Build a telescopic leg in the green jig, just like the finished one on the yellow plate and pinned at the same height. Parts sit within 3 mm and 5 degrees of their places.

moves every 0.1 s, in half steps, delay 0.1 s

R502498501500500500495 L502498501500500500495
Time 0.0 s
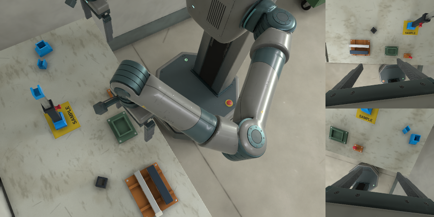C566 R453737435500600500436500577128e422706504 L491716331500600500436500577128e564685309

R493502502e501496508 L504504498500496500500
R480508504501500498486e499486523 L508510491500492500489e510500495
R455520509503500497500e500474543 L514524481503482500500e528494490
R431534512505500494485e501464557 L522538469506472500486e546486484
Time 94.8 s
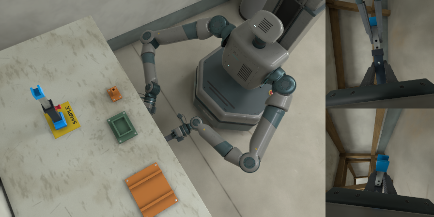C566 R492895378477524406516597520022e506883527 L508895363411523460516597520030e633870336

R467456495476502519500e548580494 L482448471476500519500
R470464498480502514500e541562493 L487456475480500514500
R476472500485502511500 L493466478485500511500
R480480504491502508500 L497476482489498509500
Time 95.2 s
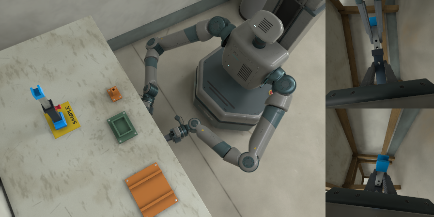C566 R488888376475509404507599508022e514895524 L504888360409510459508599508030e632870336

hold
R489496509497502503500 L506492487
hold
R491498511
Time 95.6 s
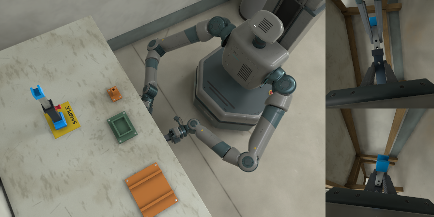C566 R488887376475506403505600505022e515896524 L504887360409507459506600505030e632870337

R489498509500502500500
hold
hold
R493498508 L508494491
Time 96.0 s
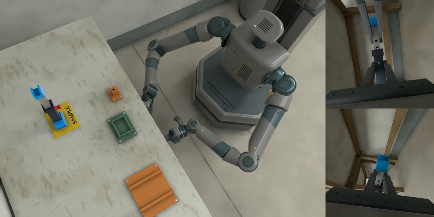C566 R488887376475506403505600505022e515896524 L503887360409507459505600505030e632870337

R498498506e508510499 L507494492
R500498503e511516496 L505494494
R503500500500502500534e514518493 L503494497
Re510514495
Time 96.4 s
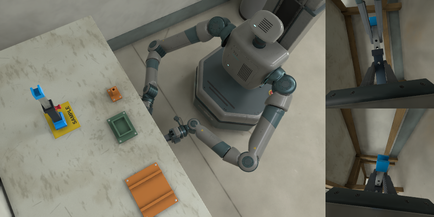C566 R488887376474506404505600505030e516898523 L504887359409507458506600505030e632870337

hold
hold
hold
R503498503
R503498505e507508504
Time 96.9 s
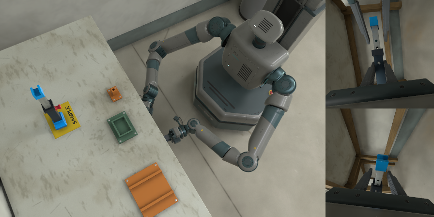C566 R488887376474506404505600505056e517899523 L504887359410507458505600505030e631871337

R507496519e512514513 L502496501
R510494535e519520527
R516494561e525524551
R520492581e535528570
